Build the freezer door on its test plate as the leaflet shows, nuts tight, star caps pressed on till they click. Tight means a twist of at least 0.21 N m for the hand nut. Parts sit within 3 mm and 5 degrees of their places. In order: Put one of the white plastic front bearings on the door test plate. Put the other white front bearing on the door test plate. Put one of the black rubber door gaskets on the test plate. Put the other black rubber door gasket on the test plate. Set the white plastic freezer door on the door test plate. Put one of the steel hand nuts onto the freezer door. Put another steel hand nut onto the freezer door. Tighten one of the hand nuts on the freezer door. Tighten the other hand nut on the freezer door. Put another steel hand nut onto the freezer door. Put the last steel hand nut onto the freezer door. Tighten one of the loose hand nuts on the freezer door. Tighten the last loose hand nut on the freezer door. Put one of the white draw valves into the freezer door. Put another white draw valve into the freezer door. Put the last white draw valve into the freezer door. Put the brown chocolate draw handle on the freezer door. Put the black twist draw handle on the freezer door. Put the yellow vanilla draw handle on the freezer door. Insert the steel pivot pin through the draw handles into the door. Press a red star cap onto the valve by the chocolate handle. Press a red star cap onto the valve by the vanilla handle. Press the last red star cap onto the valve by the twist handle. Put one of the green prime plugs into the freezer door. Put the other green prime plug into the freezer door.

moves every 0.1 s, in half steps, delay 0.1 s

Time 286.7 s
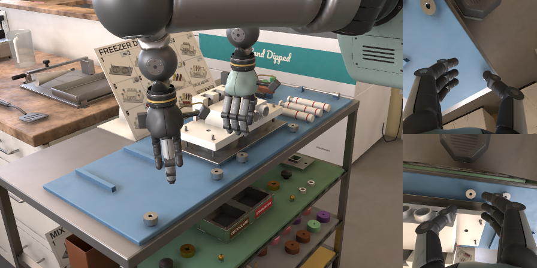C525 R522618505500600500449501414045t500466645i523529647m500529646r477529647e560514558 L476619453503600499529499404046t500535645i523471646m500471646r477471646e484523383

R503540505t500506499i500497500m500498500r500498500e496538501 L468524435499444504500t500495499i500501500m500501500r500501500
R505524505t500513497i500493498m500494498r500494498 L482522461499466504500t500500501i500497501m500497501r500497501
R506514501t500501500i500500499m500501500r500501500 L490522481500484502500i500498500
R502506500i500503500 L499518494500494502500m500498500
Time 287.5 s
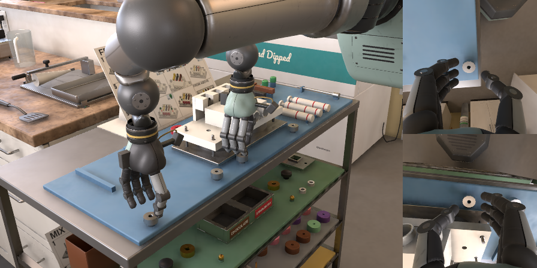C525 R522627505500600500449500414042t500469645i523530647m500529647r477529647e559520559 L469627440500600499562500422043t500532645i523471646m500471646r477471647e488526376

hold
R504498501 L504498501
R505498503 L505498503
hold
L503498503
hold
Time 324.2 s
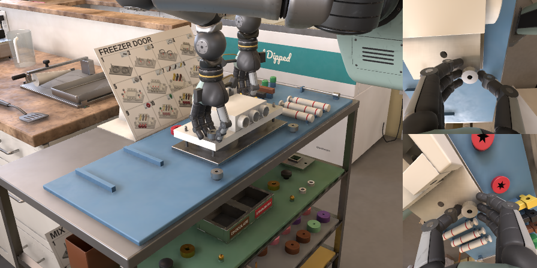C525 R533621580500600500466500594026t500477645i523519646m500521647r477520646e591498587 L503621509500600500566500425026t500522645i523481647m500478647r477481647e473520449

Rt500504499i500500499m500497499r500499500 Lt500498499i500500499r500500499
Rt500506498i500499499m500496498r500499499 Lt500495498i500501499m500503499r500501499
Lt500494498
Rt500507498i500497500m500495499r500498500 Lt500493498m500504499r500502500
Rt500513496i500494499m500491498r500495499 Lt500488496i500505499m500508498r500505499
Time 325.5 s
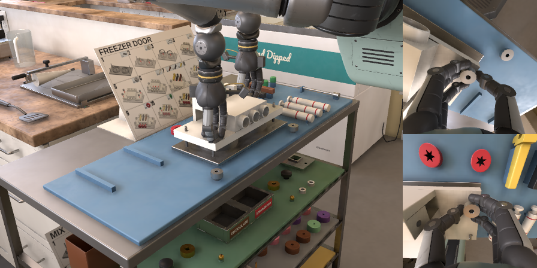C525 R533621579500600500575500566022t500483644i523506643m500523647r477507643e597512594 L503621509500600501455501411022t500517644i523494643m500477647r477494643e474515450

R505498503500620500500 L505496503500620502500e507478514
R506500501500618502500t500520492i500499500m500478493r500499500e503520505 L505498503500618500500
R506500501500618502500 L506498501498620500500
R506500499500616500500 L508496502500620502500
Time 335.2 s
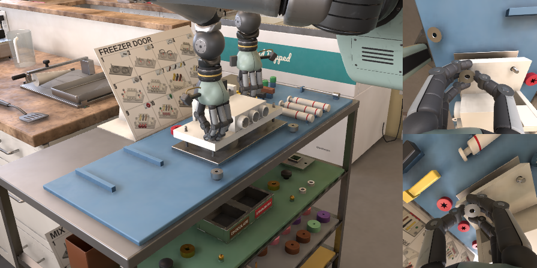C525 R533621581500600500531501405016t500487643i523503643m500520648r477503643e596509593 L503620511500600501436499577016t500513643i523496643m500479647r477496643e474516451

R504504493498524500500m500483495 L506504491498524500500
R504504493500524500500t500513495i500501500m500485495 L506504493500524500500t500484493m500518495
R504504493500522500500t500512495r500501500 L506506491500524500500
R504504493500524500500m500485496 L506506491500526500500
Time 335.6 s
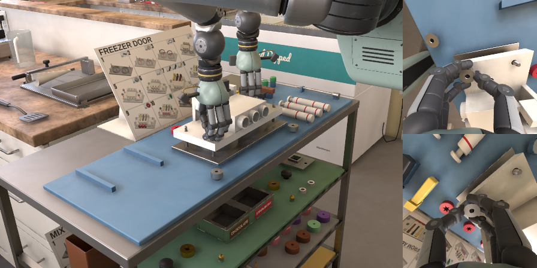C525 R533621581500600500515500401016t500486643i523503643m500520648r477503643e596510593 L503620511500600501449499586016t500513643i523496643m500480648r477497643e474516451

R503504495500526500500t500511496i500501501 L504506491498526500500t500485493i500499500r500499500
R503504495500526500500 L504506491498526500500t500486494
R501504494500524502500t500512495 L504506493498526500500m500517494
R501506494500524502500 L504506493498526500500t500487495i500499501m500517495r500499501
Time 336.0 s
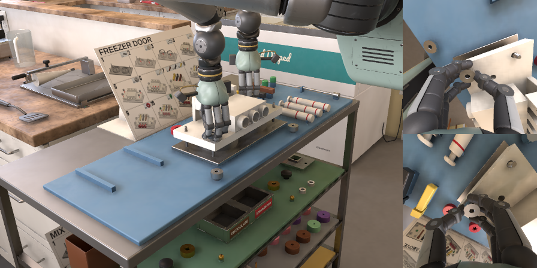C525 R533621581500600500498500400016t500485644i523505644m500520648r477504643e597511594 L503620511500600501465499594016t500513643i523495643m500480648r477496643e474515451

R501506494500526500500t500512496r500501501 L502506490500526500500e503492505
R501504494498526500500t500511496 L502506490500526500500t500486494e503492505
R499504494498524500500t500511496 L502508492498526502500e501500506
R499504494500524500500 L502508492498526502500t500487495
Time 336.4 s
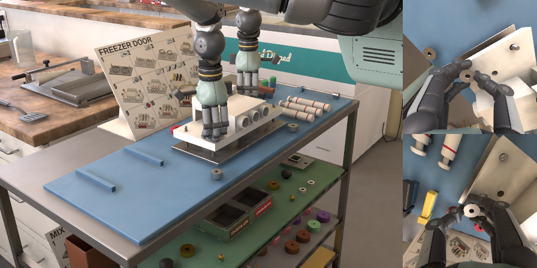C525 R534621581500600500481500402016t500485644i523505644m500519648r477505644e597513594 L503620511500600501481499598016t500513643i523495644m500480648r477495644e475514452

R499504494500526500500t500511496 L502506492500526500500
R501506496500526500500i500501500m500486496 L502506490500524500500t500488496m500517495
R501504496500526500500t500511496 L502506492500524500500
R499504494500526500500 L502506492498526500500t500489495i500499500r500499500
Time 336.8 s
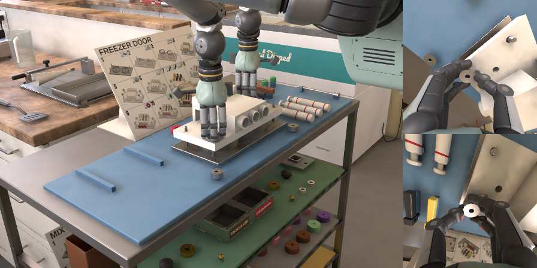C525 R534621581500600500466500406017t500485644i523505644m500520648r477505644e598514595 L503620511500600501497499600016t500513644i523495644m500479648r477495644e475513452

R499504496500526500500m500487496e496504499 L502508492498526500500m500516495
R497504495500528502500 L500508492500528502500t500489496i500499501r500499501
R497504495502528502500 L500506492500526502500
R499504496502530500500t500512495m500485496 L500506492500526500500t500487495i500501500m500517495r500501500
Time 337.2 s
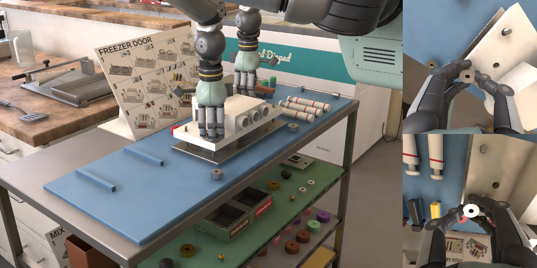C525 R533620581500600500451499413018t500484644i523505644m500520648r477505644e598515595 L504621510500600500514500599017t500514644i523493644m500480648r477494644e475513452

R503504495500528500500 L500506492500530500500
R506504491500524500500t500511496m500488496 L498506491500530502500t500487495m500517495
R506504491500524498500t500510496 L494506490500530502500t500488495
R506504491498524498500r500501500 L494506492500530502500i500499500r500499500
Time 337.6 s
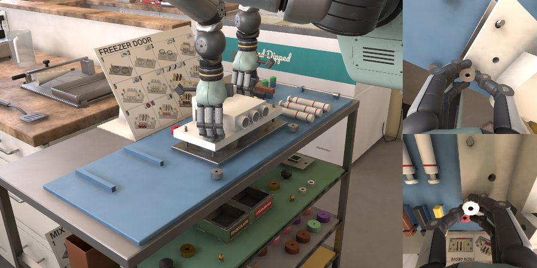C525 R533621581499600501436500423015t500485644i523506644m500518648r477505644e598516595 L504620510501600500530500595017t500514644i523494644m500480648r477495644e475512452

R506504491498526500500 L491506494501528504500t500489496
R504504493500528500500 L491506496501526504500m500514496
R504504493500528500500t500510496m500488497 L490504498500524502500
R502504492500526500500t500513495i500499500m500486496r500499500 L490504498500524502500t500489496
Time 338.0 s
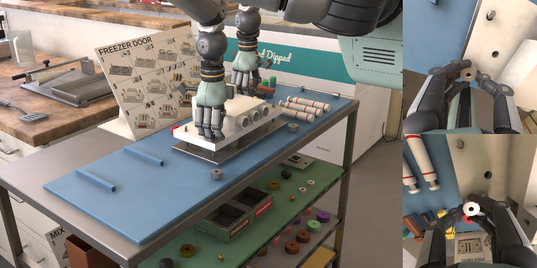C525 R534620581500600500424500435018t500484644i523506644m500520648r477506644e599517596 L505621510501600500547499588015t500514644i523493644m500481648r477494644e475511453

R499506496498524500500t500514494i500498499m500485495r500498499 L490506500500524502500t500490496m500513496e503492507
R497506497498522500500t500513495m500485495 L490506500500526502500
R497506497500522500500 L492506500502526500500
R495504497500522500500e493502496 L492506498502526500500
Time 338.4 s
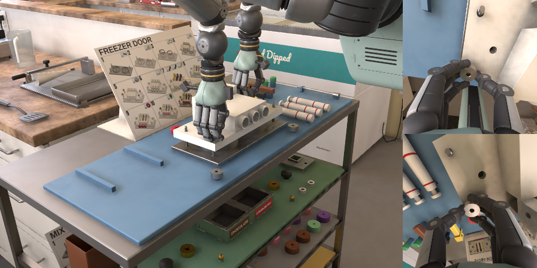C525 R534620580500600500414499448016t500486643i523504644m500520648r477505644e599519596 L505621510500600499559500580017t500514644i523492644m500480648r477494644e476510454

R497504497500524500500 L495506495500524500500t500488496m500516496
R497504497502526500500 L497506495500522502500i500501500m500515495
R497504497502528500500 L497506495500524502500
R497504497500528500500 L497506495500526500500
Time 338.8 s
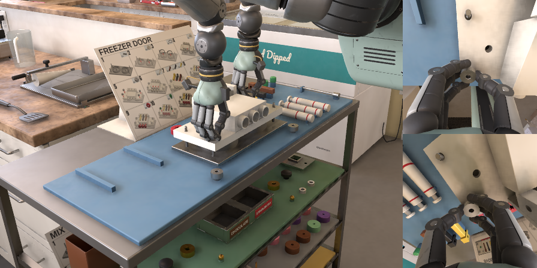C525 R534621580500600500407500463017t500485644i523504643m500519648r477504643e599519596 L504621510500600500574500567016t500514644i523493644m500480648r477494644e476509454

R497504497500528500500 L495506495500524500500t500489496m500515496
R497502495500528500500 L495504495500524500500t500489496i500499500m500515496
R498502491500526500500m500486496 L495506493500528500500t500489496
R498502491500524500500t500511496i500501501r500501501 L498506491500528500500
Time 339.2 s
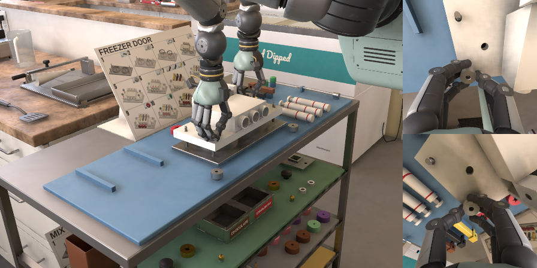C525 R534621581500600500402500482014t500486644i523503643m500518647r477504643e600520597 L504620511500600500583500555018t500515644i523493644m500479649r477494644e476508454

R498502491500524500500t500510496i500502501m500488497 L498508491500530500500t500490496
R498502489498524500500 L498510489500530500500t500489496
R498502489498526500500t500510496r500501500 L499508487500526500500t500490496
R498502489500528500500t500509496m500489497e493504496 L501506488498524500500
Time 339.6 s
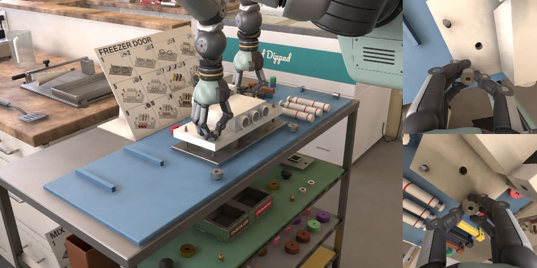C525 R534621581500600500400500496014t500485644i523505644m500517647r477505644e600521597 L503621511500600501592500539014t500514644i523493644m500482648r477494644e476508454

R498502489500532500500i500501500r500501500e491494496 L501504488498526500500t500490496m500512496e504494509
R498502489500532500500t500509496e487490493 L501504488498526500500
R498502491500532500500t500511496i500499500r500499500e493494496 L501506488498526500500
R497504493500532500500t500514495m500487496 L501506488498528500500
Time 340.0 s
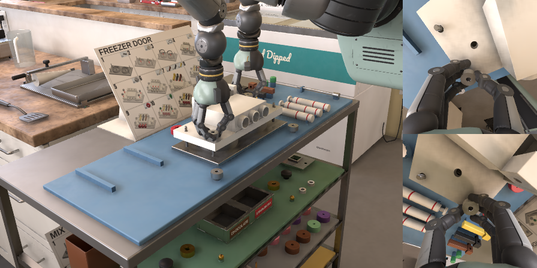C525 R534621581500600500401500513017t500483644i523506644m500518648r477506644e599519596 L504620511500600500597500525014t500514644i523493644m500482648r477494644e477506455

R497502497502526500500t500515494i500497499m500486496r500497499 L501506488500530500500
R498500500500514500500i500498499 L496504491500520500500t500487495i500501500m500515496
R496498499500506500500t500510497i500500499m500489497r500499500 L495500495t500490497m500511497
Rt500503499i500502501m500496499r500502501 Lt500497499i500499500m500504499r500499500
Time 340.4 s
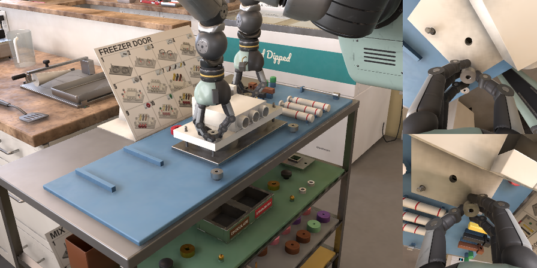C525 R534620580500600500404500527016t500485644i523504644m500519648r477504644e599520596 L504621510500600500599500510016t500515644i523493644m500481648r477494644e477506455

Rt500499500i500504501m500499499r500505501 Lt500501500i500496501m500500499r500497501
Rt500498500i500505501m500500499r500505501 Lt500502500m500499500r500496501
Rt500498500i500505501m500501500r500505501 Lt500501500i500495501m500498500r500495501
R500498500i500504501m500502500r500504501 Lt500501499i500496500r500496500
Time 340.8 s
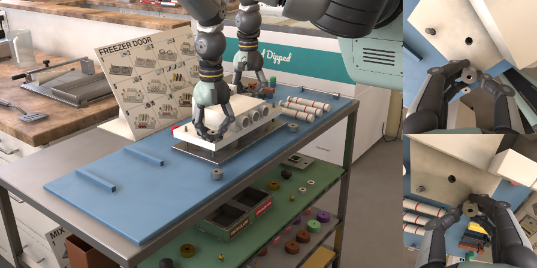C525 R534620580500600500404500527021t500481645i523508645m500520648r477508645e599520596 L503621510500600500600500509021t500519645i523490645m500480648r477491645e477505455

Rt500497500i500506501m500504500r500506501 Lt500503499i500494500m500497499r500494500
Rt500494500i500512501m500505499r500511501 L500500500t500506500i500490501m500495499r500490501
Rt500491500i500513501m500506499r500513501 Lt500509500i500489501m500495499r500488501
Rt500494500i500511501m500503499r500511501 Lt500506500i500491501m500497499r500491501
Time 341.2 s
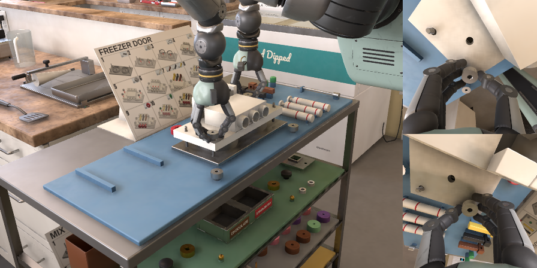C525 R533620580500600500404500528029t500477645i523517646m500524647r477516646e599520596 L503621510500600500600500510029t500523645i523482646m500476647r477482646e477505455

Rt500497500 Lt500503500r500494501
hold
hold
hold
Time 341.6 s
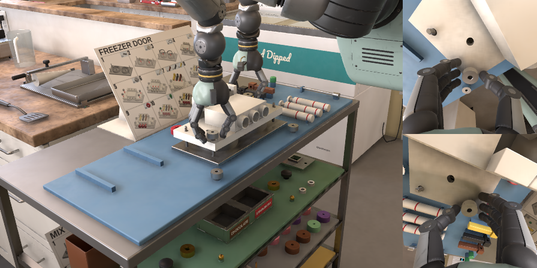C525 R533620580500600500404500528036t500472645i523525647m500526647r477525647e599520596 L503621510500600500600500510036t500528645i523475646m500474647r477475647e477505455

Rt500502500i500498500m500498500r500498500 Lt500499500i500501500m500502500r500502500
Rt500505500i500495500m500495500r500494500 Lt500495500i500504500m500505500r500505500
Rt500509500i500491500m500491500r500491500 Lt500492500i500508500m500508500r500509500
Rt500511500i500490500m500489500r500489500 Lt500489500i500510500m500510500r500511500
Rt500508500i500495500m500495500r500495500 Lt500490500i500509500m500507500r500505500
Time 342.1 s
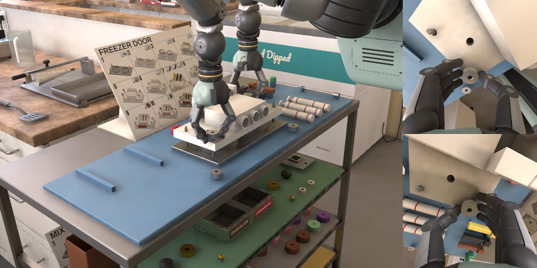C525 R534620580500600500404500528024t500478645i523517647m500520647r477517647e599520596 L503621510500600500600500510024t500522645i523482646m500480647r477483647e477505455

Rt500499500i500495500m500500499r500495500 Lt500501500i500504500m500500499r500505500
Rt500509496i500497498m500493497r500497498 Lt500498499i500499500m500503499r500501500
Rt500518493i500493497m500488496r500493497 Lt500489496i500502499m500508497r500505498
Rt500525489i500491496m500484495r500490496 Lt500480492i500507497m500513496r500508496
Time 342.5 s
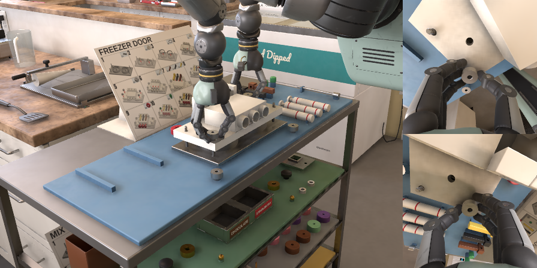C525 R534621580500600500404500528023t500480645i523512645m500520647r477511645e599520596 L503621510500600500600500510024t500521645i523485646m500480647r477487646e477505455

Rt500523490 Lt500475489i500510496m500515495r500511496
Rt500522490i500494498m500482494 Lm500516495
R496500499i500498499m500480493 Li500505498m500518494
Rm500479493 L497500497t500479491m500519494
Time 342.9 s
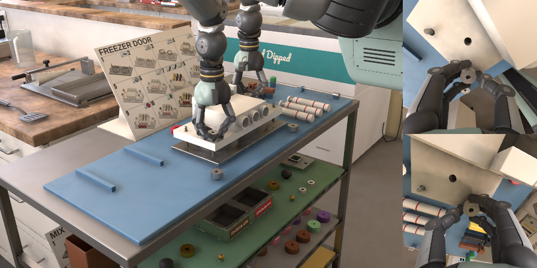C525 R534621580500600500404500528022t500482645i523505643m500522647r477503643e599520596 L504621510500600500600500509022t500517644i523495642m500478647r477497643e477506455

R496502499500504500500i500501501 L497502497500504500500i500501500
R496504499500510500500 L497502497500508500500m500520494
R496502499500514500500 L497504497500512500500
R496502499500516500500 L496504499500516500500
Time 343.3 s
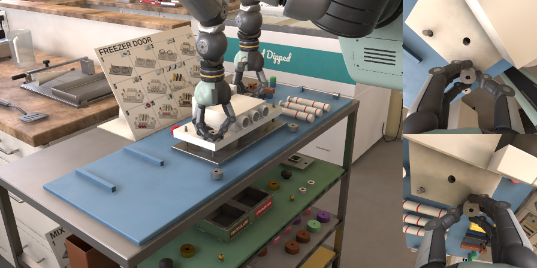C525 R534621580500600500406500533016t500485643i523506643m500519647r477503643e599520596 L504621510500600500600500504016t500514643i523496642m500480647r477498642e477505456

R496502499500520500500t500519491i500497499m500484496r500499500 L494504499500518500500t500482491i500501500m500517495r500501500
R496504501502524500500 L494504499500520500500t500484492m500516495
R496504501502524500500t500518492m500484495 L494504499500520500500t500485493r500500501
R494504501500524500500t500517493i500499500 L492504498500520500500i500499501
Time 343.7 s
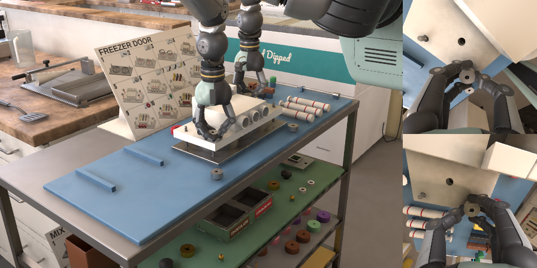C525 R535621580499600500410500543016t500487643i523504643m500521648r477502643e600521597 L504621510500600500600500493016t500513643i523496642m500479647r477498642e478505456

R492504500500524500500t500516493 L492504498500522500500t500486494m500516495r500499500
R490504498500522500500t500515493i500501500m500484495 L492504498502522500500
R489502495500518500500t500514494i500501500r500501500 L492504498502520500500
R489502495500512502500t500513495m500486496r500501501 L491504496500516500500
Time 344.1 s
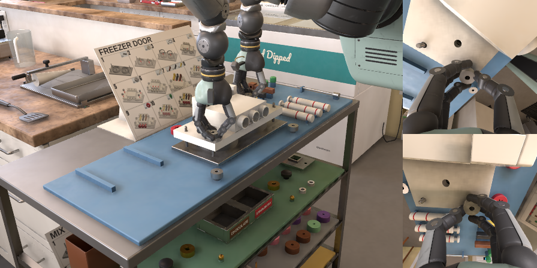C525 R535621580500600501417500556014t500487643i523503643m500519647r477502643e600522597 L505620510500600501598501480017t500513643i523495643m500478647r477498643e478504456

R491500496498506502500t500512495i500502501m500487496 L491504496
R491496496498504502500t500509497i500504502m500490497r500503501 L493502494498508500500t500490496i500498501m500513497r500498501
Rt500502499i500506502m500496499r500505501 L493504494t500498500i500495502m500505499r500494502
Rt500498500i500506501m500501500r500507501 Lt500503501i500493502m500499500r500492502
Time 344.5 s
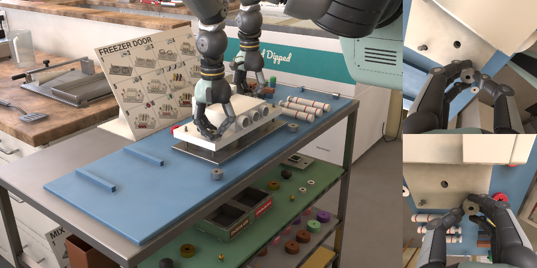C525 R535621581500600500419500559015t500485644i523506644m500518647r477505644e600522597 L504620510500600500597500476017t500514643i523494644m500480647r477497643e478504456

Rt500498500i500505501r500506501 Li500493501
Ri500504501m500501500r500505501 Lt500501500m500498500r500493502
Rt500500499i500503500m500501499 Lt500500499i500497500r500496501
Rt500499499i500504500m500503499r500504500 Lt500502499i500496500m500497499r500495500
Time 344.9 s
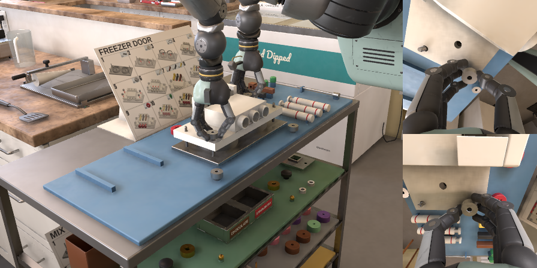C525 R534621580500600500419500559022t500480645i523512645m500520647r477512645e600522597 L503620510500600500597500475024t500519644i523487645m500477647r477489645e478504456

Rt500495500i500508501m500506500r500509501 Lt500507500i500492501m500494500r500490501
Rt500491500i500511501m500509500r500512501 Lt500510500i500490501m500493499r500488501
Rt500490500i500510501m500506500 Lt500511501i500491501m500496500r500490501
Rt500493500m500502500r500506501 Lt500505501m500499500
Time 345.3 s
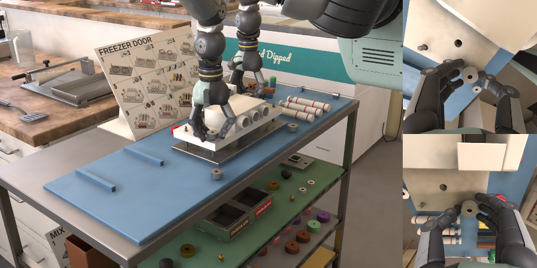C525 R533621580500600500419500559037t500473645i523522646m500527647r477522646e600522597 L503621510500600500597500475039t500528644i523478646m500471647r477478646e478504456

Rt500499500m500499500 Lt500500501m500502500
Rt500502501i500502501m500498500 Lt500498500m500503500
Rt500503500r500501500
Lm500502500
Lt500499500
hold
R502494498 L500494498
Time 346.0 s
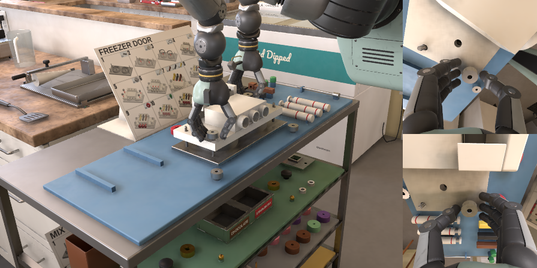C525 R533621580500600500419500559036t500472645i523526647m500526647r477525646e600522597 L503620510500600500597500475035t500528645i523475646m500474647r477475646e478504456

R502478498e493472494 L500476498
R503460497500496500500t500498500i500502500m500502500r500502500e494454492 L500456498500496500500t500502500i500497500m500498500r500497500
R511452488500480500500t500496500i500504500m500504500r500504500e505458497 L501454494500476500500t500504500i500495500m500496500r500495500
R524460477500458500500r500504500e514466501 L504464491500452500500
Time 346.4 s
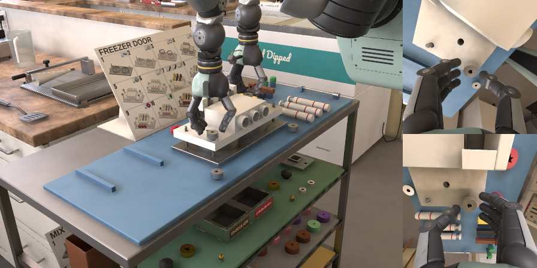C525 R534615580500600500417500556037t500472645i523527647m500527647r477526647e600517596 L503614510500600500598500479037t500528645i523474646m500474647r477474646e478500454

R536476469500436500500 L505478489500430500500
R543490465500422500500t500499500 L503492486500416500500e494508488
R546498461500416500500 L502500484500410500500e494508488
R544500461500416500500 L502500482500410500500
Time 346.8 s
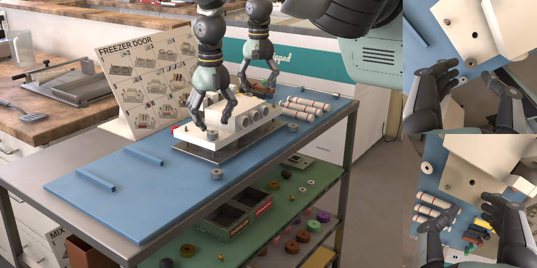C525 R541610573499600500400499509043t500469645i523530647m500530647r477529647e605511597 L503611507500600500594500533043t500531645i523471646m500471647r477470646e477500450

R542500460500414500500 L504498482500410500500
R542500460500414500500 L504498484500412500500
R544500459500414498500e506484499 L502498484500410500500
R544500459500416498500e501482496 L502500482500410500500
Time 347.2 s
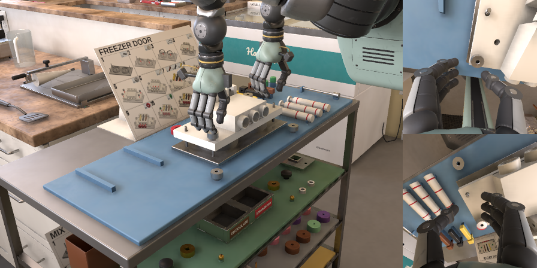C525 R552611563500600500420500440043t500469645i523530647m500530647r477529647e609507598 L504611503500600500545500589043t500531645i523470646m500471647r477470646e475503445

R543500456500414500500e504486499 L502500482500408500500
R544504459500416500500 L502500482500410500500
R542512460500418500500 L504498484500412500500e496508489
R537526463500426500500 L503498486500410500500e498506491
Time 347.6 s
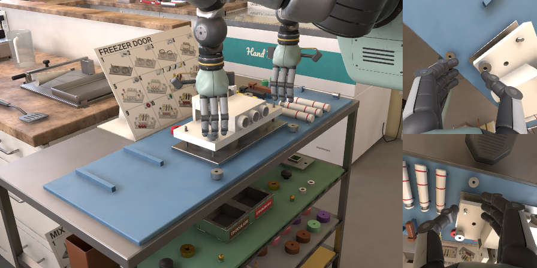C525 R561612554500600500473500404043t500469645i523530647m500530647r477529647e609506598 L504611500500600501478500597043t500531645i523470646m500471647r477470646e474506441

R526546475500450500500 L501498486500410500500e497508487
R511560488500476500500 L502498484500412500500
R505554495 L502500484500410500500
R502536498500498500500 L504500484500410500500
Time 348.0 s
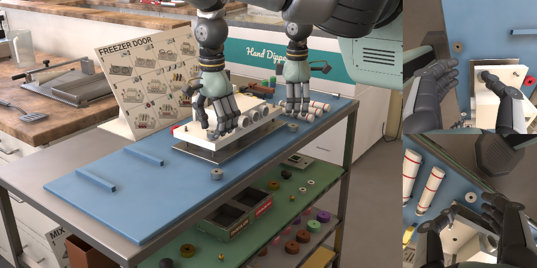C525 R564624551500600500498500400043t500469645i523530647m500530647r477529647e605513598 L504611497500600501421499561043t500531645i523470646m500471647r477470646e473508437

R502522498 L504500482498410500500e496508489
R502512498 L505498485500410500500e498506491
L503498486500410500500e497504487
R502500498 L503500486500410500500
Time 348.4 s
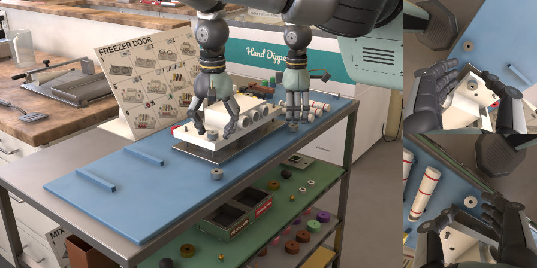C525 R564627551500600500498500400043t500469645i523530647m500530647r477529647e604515598 L504611493500600500400500497043t500531645i523470646m500471647r477470646e472509434

L504500484500410500500
L504498484500410500500
L504498482500408500500e499508487
L502498482500410500500e499504485
